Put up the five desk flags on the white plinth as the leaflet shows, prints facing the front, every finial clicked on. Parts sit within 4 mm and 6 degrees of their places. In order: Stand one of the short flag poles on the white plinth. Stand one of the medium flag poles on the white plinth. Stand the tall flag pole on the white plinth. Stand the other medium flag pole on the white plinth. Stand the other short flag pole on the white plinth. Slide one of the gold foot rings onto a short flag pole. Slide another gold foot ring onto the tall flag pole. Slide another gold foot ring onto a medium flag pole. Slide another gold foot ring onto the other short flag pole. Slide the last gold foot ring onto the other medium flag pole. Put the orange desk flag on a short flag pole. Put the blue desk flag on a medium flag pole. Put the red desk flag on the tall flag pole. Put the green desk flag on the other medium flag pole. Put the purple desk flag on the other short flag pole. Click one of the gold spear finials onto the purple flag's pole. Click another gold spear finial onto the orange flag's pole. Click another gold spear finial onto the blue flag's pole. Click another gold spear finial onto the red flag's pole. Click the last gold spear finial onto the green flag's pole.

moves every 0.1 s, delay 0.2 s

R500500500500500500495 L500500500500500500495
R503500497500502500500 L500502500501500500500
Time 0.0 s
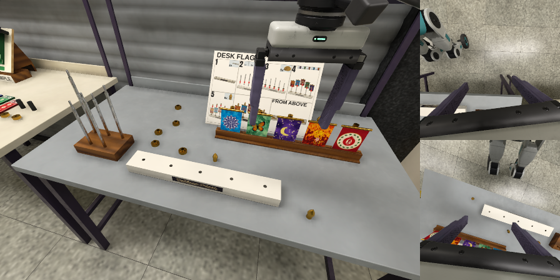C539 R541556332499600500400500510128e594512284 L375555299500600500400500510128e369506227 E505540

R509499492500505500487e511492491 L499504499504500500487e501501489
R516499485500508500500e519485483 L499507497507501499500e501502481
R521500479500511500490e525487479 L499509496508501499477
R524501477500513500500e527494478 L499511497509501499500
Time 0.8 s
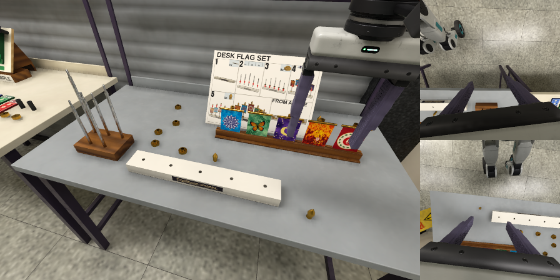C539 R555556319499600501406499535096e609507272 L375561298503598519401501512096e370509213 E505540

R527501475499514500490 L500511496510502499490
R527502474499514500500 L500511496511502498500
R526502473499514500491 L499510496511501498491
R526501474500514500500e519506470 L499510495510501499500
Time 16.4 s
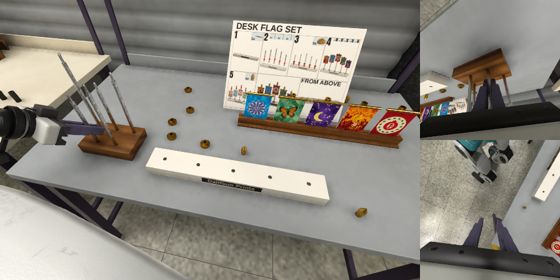C547 R608556244499600501492499600038e628522180 L419603357538570560416501553009e367533250 E525548

L500482500
L499480500
L498479500
L499487500
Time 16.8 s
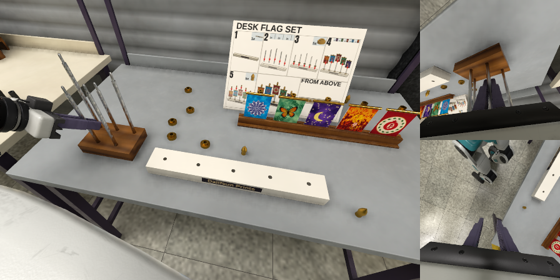C547 R608556244499600501492499600038e628522180 L420596357538571560415500553009e367532248 E525548

L500496500
hold
hold
L501487492e501503490
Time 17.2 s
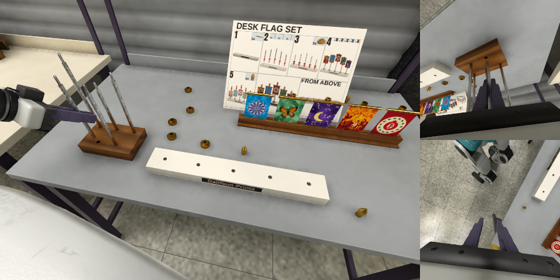C547 R608556244499600501492499600038e628522180 L419591357538571560416500553009e367532246 E525548

L502476482e503502480
L503478470499501500500e505500470
L508486464499502500500e507500465
L522489470500503500500e506499478
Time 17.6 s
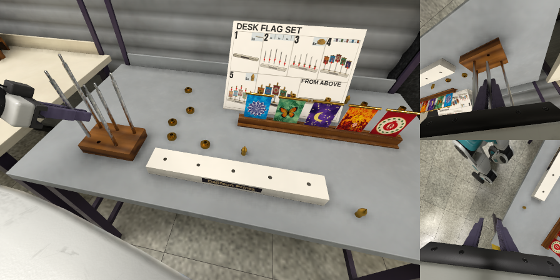C547 R608556244499600501492499600038e628522180 L419585351538571560415500553009e368533242 E525548

L537490481500505500500
L543492492499506500500
L544495500500507499500
L544497508500508499500
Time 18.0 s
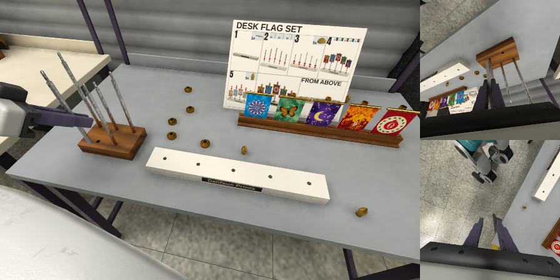C547 R608555244499600501492499600038e628522180 L431579340540571558418500558009e370531233 E525548

L543498514500508499500
L542500516500507500500
L542502514500506500500
L543503511501505500500
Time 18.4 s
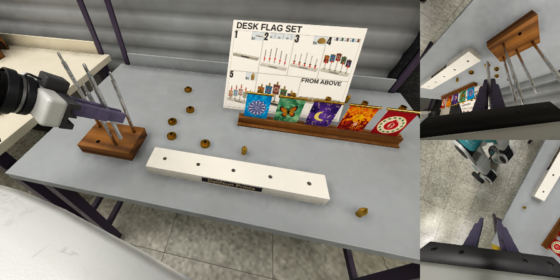C547 R608555244499600501492499600038e628522180 L450578344547571552426501567009e367529250 E525548

L544504508501504500500
L545504506
L544504505
L543503503
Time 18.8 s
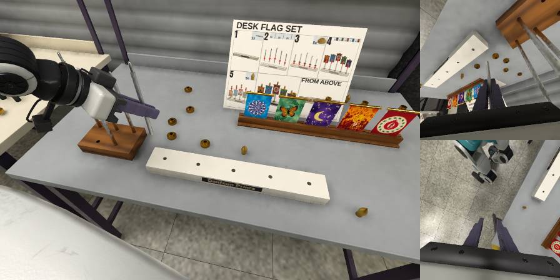C547 R608555244499600501492499600038e628522180 L470579348550571549430500572009e370531274 E525548

L542502499e525506545
L541504494500498499500e528505543
L540507490500497499500e533507541
L541507490500497500500
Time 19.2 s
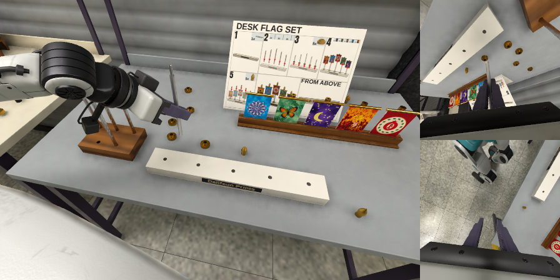C547 R608556244499600501492499600038e628523180 L489582348550571549430500571009e380536296 E525548

L543506490500497500500
L543506489500496500500
L542505488500496500500
L541505486500497500500
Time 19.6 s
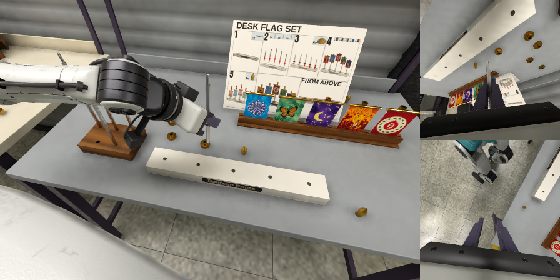C547 R608555244499600501492499600038e628522180 L508584344548571552426500568009e398538314 E525548

L541504485500497500500e555505522
L540502484500497499500e555503516
L540501483500497500500e556504511
L539503483500497500500e555505506
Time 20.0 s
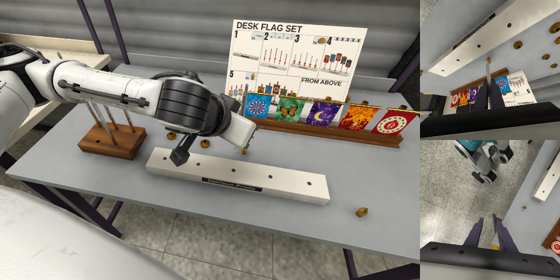C547 R608555244499600501492499600038e628522180 L526586337545571554423500563009e423542327 E525548

L538505484500497500500e552505502
L537504483500497500500e549504498
L536502483500497499500e548503494
L538502484500498499500e546503491
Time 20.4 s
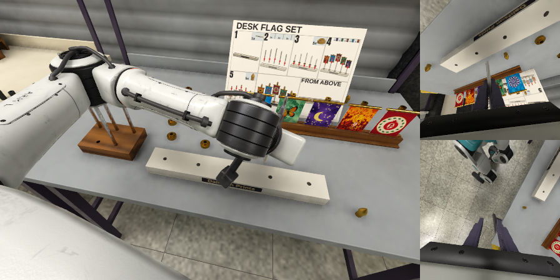C547 R608555244499600501492499600038e628522180 L544588330542571557419500559009e448544329 E525548

L540502485500498500500e546503488
L535501486500498500500e540501487
L528502488500498499500e532501487
L521502492
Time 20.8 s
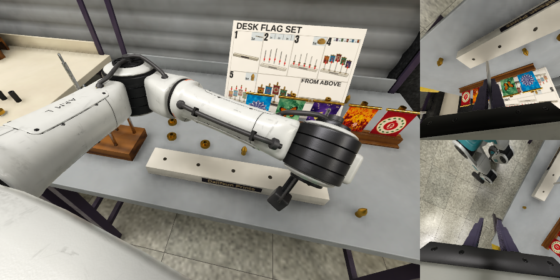C547 R608556244499600501492499600038e628522180 L560589323539571558417500556009e469546325 E525548

L514502495500499500500
L507501497
hold
hold
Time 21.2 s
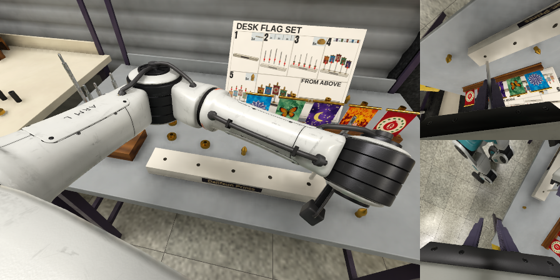C547 R608556244499600501492499600038e628522180 L569590320538571559415500553009e480546321 E525548

hold
L501506501
L502511501
L503511500
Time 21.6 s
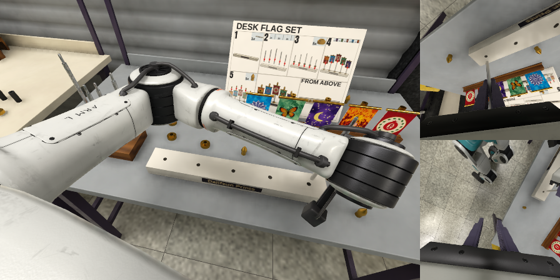C547 R608556244499600501492499600038e628522180 L569590319538571559416500554009e481546320 E525548

L503509499
L502507499
L501505500
hold
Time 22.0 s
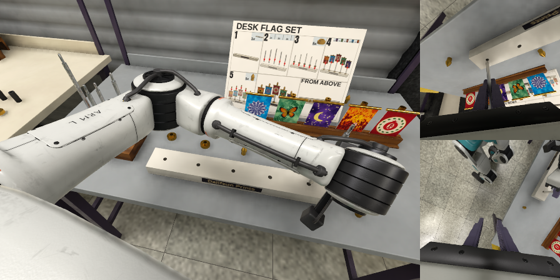C547 R608556244499600501492499600038e628522180 L570595319538571559416500554009e481549320 E525548

hold
hold
L498501500
L497502500
L498502500
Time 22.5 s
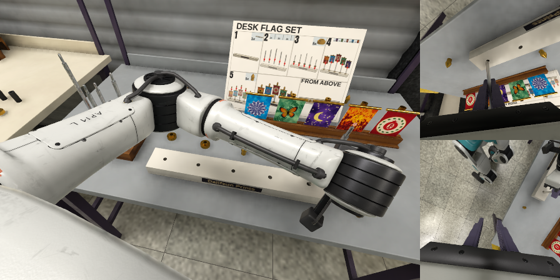C547 R608556244499600501492499600038e628522180 L570596320538571559416500554009e481550319 E525548

L499502500500500500500
hold
hold
hold
L498502499
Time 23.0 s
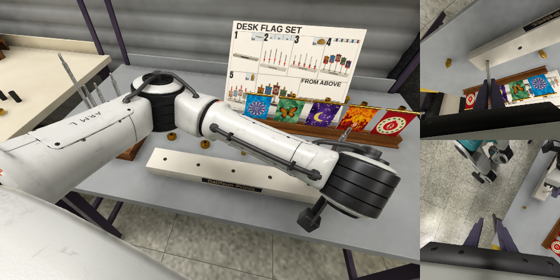C547 R608556244499600501492499600038e628522180 L570596319538571560416501554009e480550320 E525548

L498502498
hold
hold
L501501499
L501502499
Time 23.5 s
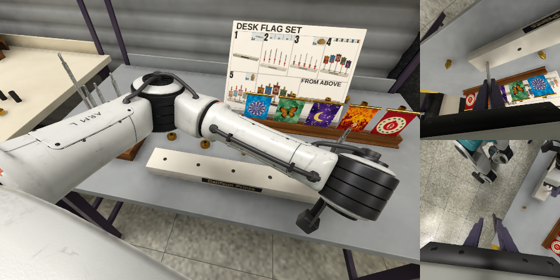C547 R608556244499600501492499600038e628522180 L569596319538571560416500554009e480550320 E525548

L500503500
L500504500
L500505500
L500505500
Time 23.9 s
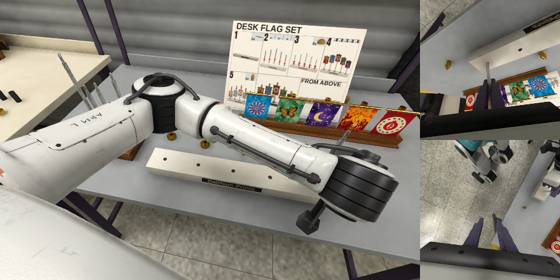C547 R608556244499600501492499600038e628522180 L569597319538571560416500554009e481550319 E525548

L500505500
L500506500
L499506500
L499505501
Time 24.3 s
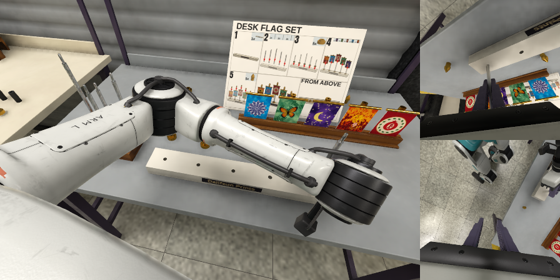C547 R608556244499600501492499600038e628522180 L569600319538571559416500554009e480552319 E525548

L499506500e500499501
L500506499
L500506499
L500506500
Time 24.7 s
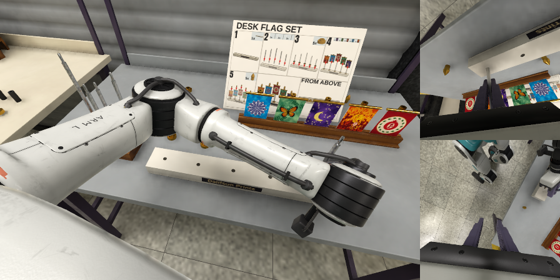C547 R608555244499600501492499600038e628522180 L569602319538571559416501554009e480552319 E525548

L500500500
hold
hold
hold
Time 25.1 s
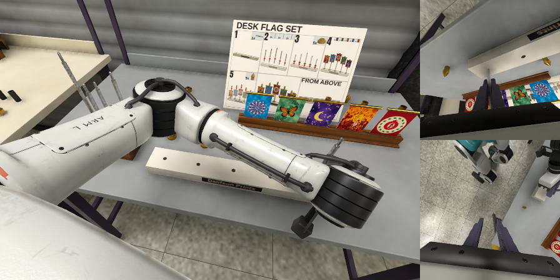C547 R608555244499600501492499600038e628522180 L569603319538571559416500554009e480552319 E525548

hold
hold
L500500500500500500527
hold
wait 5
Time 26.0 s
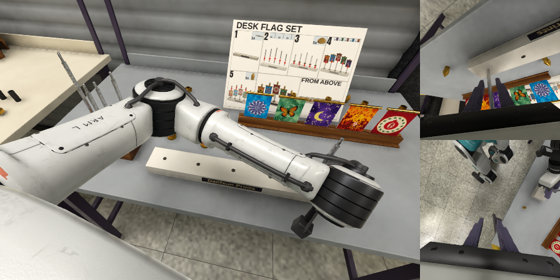C547 R608555244499600501492499600038e628522180 L569603319538571559416500554036e480552319 E525548

hold
hold
hold
hold
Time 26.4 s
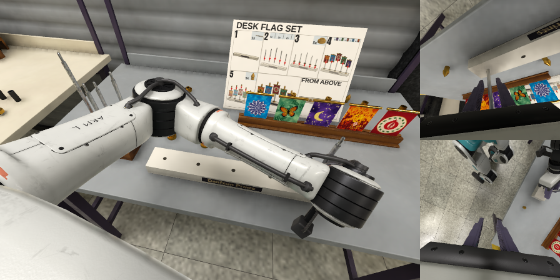C547 R608555244499600501492499600038e628522180 L569603319538571559416500554036e480552319 E525548

L501500499
hold
L500500500
hold
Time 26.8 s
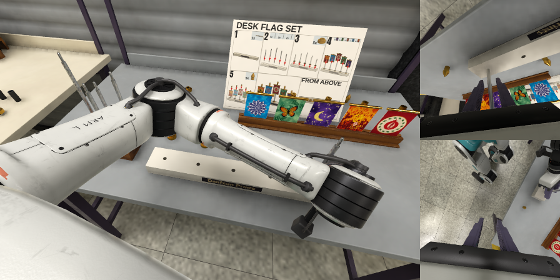C547 R608555244499600501492499600038e628522180 L569603319538571559416500554036e480552319 E525548

hold
L497499495
L493498488
L488496481
L485493476
